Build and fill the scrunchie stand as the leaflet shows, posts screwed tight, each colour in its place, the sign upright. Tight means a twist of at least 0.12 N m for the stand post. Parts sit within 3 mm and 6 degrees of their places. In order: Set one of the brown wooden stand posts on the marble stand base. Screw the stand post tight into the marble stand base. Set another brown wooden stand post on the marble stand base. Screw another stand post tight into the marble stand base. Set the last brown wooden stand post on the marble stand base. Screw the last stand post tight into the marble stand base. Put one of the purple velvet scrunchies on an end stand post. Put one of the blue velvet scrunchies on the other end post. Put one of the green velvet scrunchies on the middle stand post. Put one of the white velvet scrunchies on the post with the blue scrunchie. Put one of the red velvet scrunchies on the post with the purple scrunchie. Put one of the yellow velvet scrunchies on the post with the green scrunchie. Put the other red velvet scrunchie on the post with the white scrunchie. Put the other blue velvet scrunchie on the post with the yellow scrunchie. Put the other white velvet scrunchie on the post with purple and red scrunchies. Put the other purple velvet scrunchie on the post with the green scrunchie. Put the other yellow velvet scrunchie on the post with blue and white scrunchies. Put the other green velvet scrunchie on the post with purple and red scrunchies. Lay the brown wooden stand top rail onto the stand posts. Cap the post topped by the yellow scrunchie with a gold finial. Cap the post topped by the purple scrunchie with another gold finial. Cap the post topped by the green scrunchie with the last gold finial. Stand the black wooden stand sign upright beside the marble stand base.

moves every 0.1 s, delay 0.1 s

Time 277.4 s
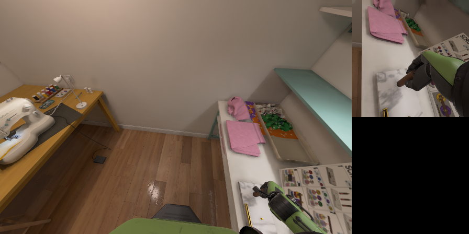C548 R612678278500600501581499558017t514531624i523563625m507564625r490543556e606599197 E505548

R500499500500511500500t504514496i499492498
Rt504515496i499491498m499492497
R500500500500502500500
Rt505515496i498492498
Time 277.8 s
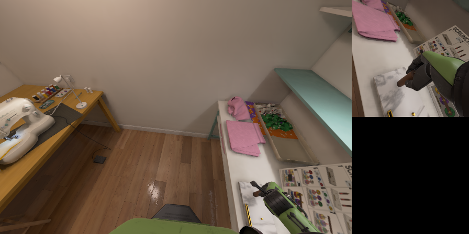C548 R612678278500600501587500550016t514532624i524563625m506563625r490543556e604602197 E505548

Rt505513496i498493497m500493497
Rt504510497i498494498m500495498
R500500500500503500500t504508498i499495499m500496499
R500499499500507500500
R500500500500512500500
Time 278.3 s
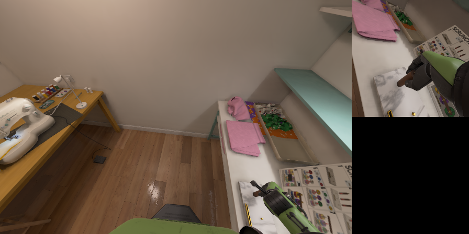C548 R612678278500600501588500547017t515531624i524563625m506563625r490543556e603603197 E505548

R500500500499516500500i499495498
R500500500499518501500t503507498
R500500500500519501500t503506499i499496499m500497499
R500500499500519501500r500500501
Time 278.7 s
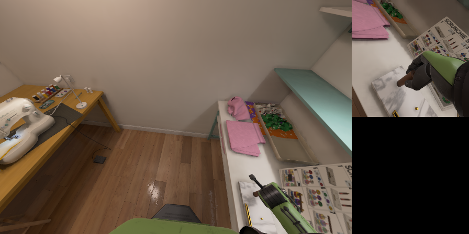C548 R612678279499600500597501526017t516531624i524563625m506563625r490543556e598610201 E505548

R500500499500518500500t502507498i499496499
R500500499499518500500
R500500499499518500500t502506499
R500499500500518500500t502505499m500498499
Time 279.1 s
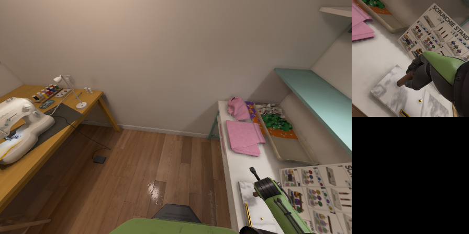C548 R612678278499600500600502499018t516531624i524564626m506563625r490543556e594616205 E505548

R500499500500518500500t502506498
R499499500500518500500t502506498
R499499500499518499500
R500500500499518499500t502507498i498494498m500497499
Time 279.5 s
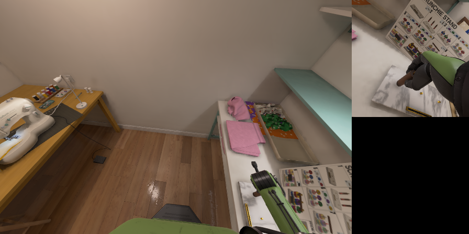C548 R612678278499600501596501472018t516531624i524564626m506563625r490543556e590621211 E505548

R499500500500517499500t502510497i498493497m500496498
R499500500500513499500t502511497i498492498
R499500499499509499500t502512497m500495499
R500499499499505499500t503515496i498490497m500494498r500500499
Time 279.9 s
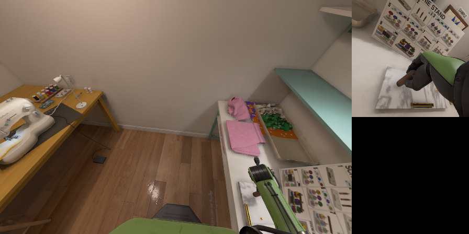C548 R612678278500600500588500452017t515531624i524564625m506563624r490543556e588623216 E505548

R500499499500502500500
Rt503513496i499491497m500495498
R499500499500500500500t503511497i499493498m500497499
Rt502508498i499495499m500498499
R500500500t501503500i499498500m500499500
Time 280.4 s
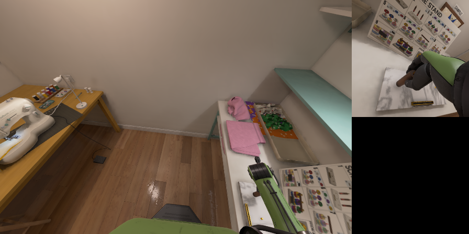C548 R612678278501600500586499450017t516531624i524564626m506563625r490543556e588623217 E505548

Rt500499500i499500500m500501500
Rt500498500i500502500m500502500
Rt500497500i500503500m500503500
Rt500496500i500504500m500504500
Rt500491500i500507500m500509500r500498505
Rr500497506
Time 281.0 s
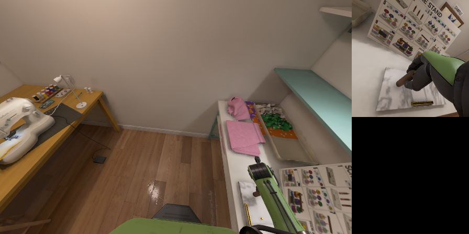C548 R612678278501600500586499450025t515527624i523568626m506566625r490543556e588623217 E505548

Rr500498508
Rr500499506
Rm500501500r500500504
hold
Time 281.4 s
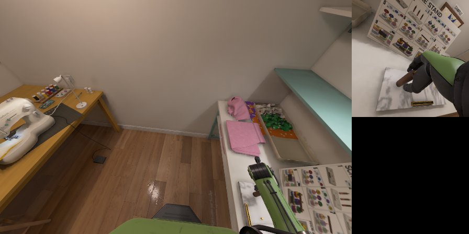C548 R612678278501600500586499450038t515520624i523573626m506573625r490540564e588623217 E505548

Rr500500501
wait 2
R500499500500497500500
R500499500500492501500
R500500499500486501500
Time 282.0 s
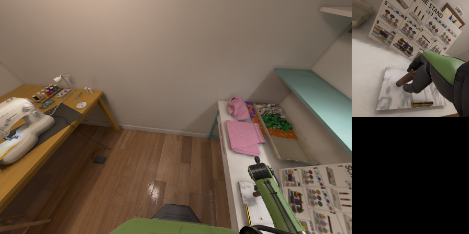C548 R612678278500600500589500454039t515520624i523573626m506574625r490540566e589623216 E505548

R500501499501482501500
R500500500501481501500
R500500500501480501500
R500500500500480500500
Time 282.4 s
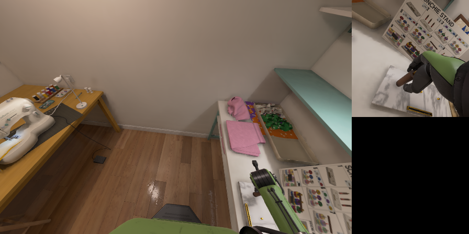C548 R612678278499600501598501480039t515520624i523573626m506574625r490540566e592619209 E505548

R500500500500480500500
R499500500500480500500
R500500500500480500500
R500500500501480500500
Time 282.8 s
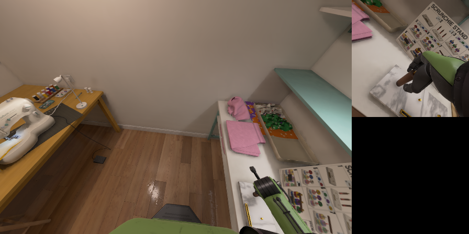C548 R612678278499600500599501510039t515520624i523573626m506574625r490540566e596613203 E505548

R500500500501480499500
R500500500500480499500
R499500500500480499500
R499500500501480500500
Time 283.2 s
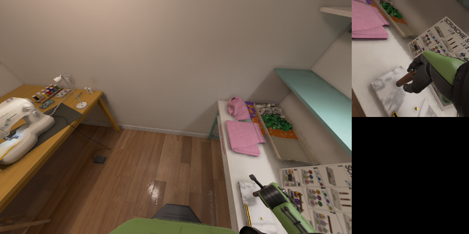C548 R612678278500600500592500539039t515520624i523573626m506574625r490540566e601605198 E505548

R499500500501480500500
R500500500500480500500
R500501500500481500500
R500501500500481500500
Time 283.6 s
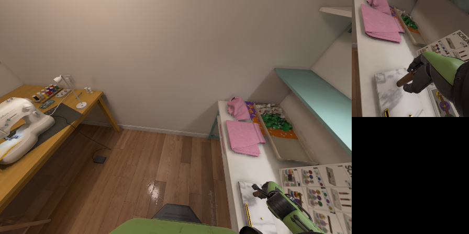C548 R612678278500600501577499564039t515520624i523573626m506574625r490540566e608596197 E505548

R500500501500480500500
R500500500500480500500
R500500500500480500500
R500500500500480500500
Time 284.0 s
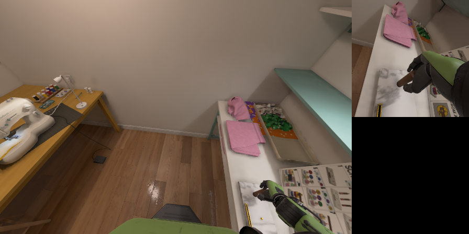C548 R612678278500600500555500584039t515520624i523573626m506574625r490540566e614587199 E505548

R500500500500480501500
R500500500500480501500
R500500500500480500500
R500500500500481500500
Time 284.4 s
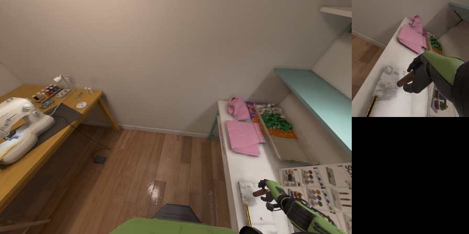C548 R612678278500600500528500596039t515520624i523573626m506574625r490540566e618580202 E505548

R499499499501481500500
R500499500501485500500
R500499500501490500500
R500500500501495500500
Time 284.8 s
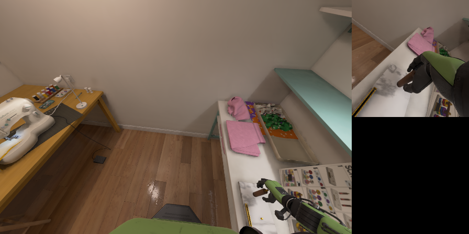C548 R612678278500600502506498600039t515520624i523573626m506574625r490540566e620576205 E505548

hold
R500500500500500500500
hold
Rt500504500i500494499m500496500
Rt500512500i500487499m500489500
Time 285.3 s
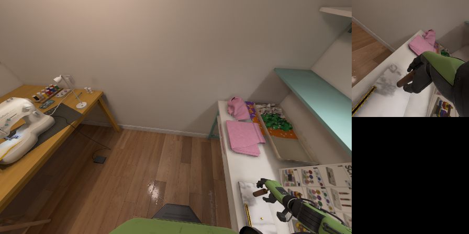C548 R612678278500600502504498600039t515520624i523573626m506574625r490540566e620576205 E505548

Ri500488500m500489500
Rt500510500i500496500m500493500
Rt500504500i500501500m500495500
Rt501513495i499492497m500494497r500500499
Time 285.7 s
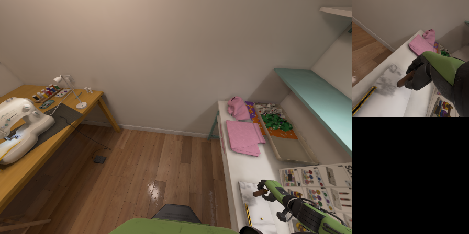C548 R612678278500600502504498600019t515530625i524563626m506564625r490540566e620576205 E505548

Rt503526489i498484495m499487494r500500497
Rt502523491i498487496m499489495
Rm499489495r500500497
Rr500500497
